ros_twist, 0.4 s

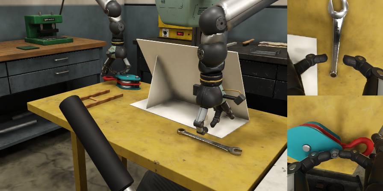R 346 -120 917, 0 0 -100, 66 -75 0, 13, tips 0 -17 128, 23 78 145, 0 13 131, -23 82 144. L 344 564 905, -8 -3 -100, 93 34 -9, 28, tips 0 24 129, 23 -100 131, 0 -22 131, -23 -103 129. Base. Camera 864 1139 1263, -44 -84 -32, -89 46 0

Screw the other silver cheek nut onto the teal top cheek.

right_twist: {linear: {x: 0.000, y: -0.001, z: 0.000}, angular: {x: 0.00, y: 0.01, z: -1.14}}
right_gripper: {position: 0.000}
right_thumb: {thumb_x: 0.000, thumb_y: 0.000, thumb_z: 0.000}
right_index: {index_x: 0.000, index_y: 0.000, index_z: 0.000}
right_middle: {middle_x: 0.000, middle_y: 0.000, middle_z: 0.000}
right_ring: {ring_x: 0.000, ring_y: 0.000, ring_z: 0.000}
left_twist: {linear: {x: 0.000, y: 0.000, z: 0.000}, angular: {x: 0.00, y: 0.00, z: 0.00}}
left_gripper: {position: 0.028}
left_thumb: {thumb_x: 0.000, thumb_y: 0.000, thumb_z: 0.000}
left_index: {index_x: 0.000, index_y: 0.000, index_z: 0.000}
left_middle: {middle_x: 0.000, middle_y: 0.000, middle_z: 0.000}
left_ring: {ring_x: 0.000, ring_y: 0.000, ring_z: 0.000}
cmd_vel: {linear: {x: 0.000, y: 0.000}, angular: {z: 0.000}}
